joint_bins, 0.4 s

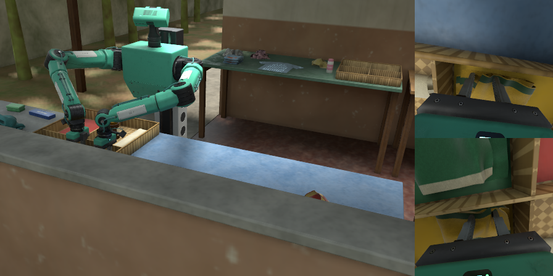R joints 101 15 -124 80 106 -61 -33, 659 -69 22, 2 0 -100, -100 -1 -2, 40. L joints 90 22 -106 82 90 -73 -30, 658 86 22, 4 0 -100, 100 0 4, 40. Torso joints 557. Base. Camera 1996 1180 903, -84 -36 -41, -41 91 2

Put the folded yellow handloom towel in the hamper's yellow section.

129 129 128 132 126 129 131 114 128 128 128 130 129 126 129 114 128 128 128 128
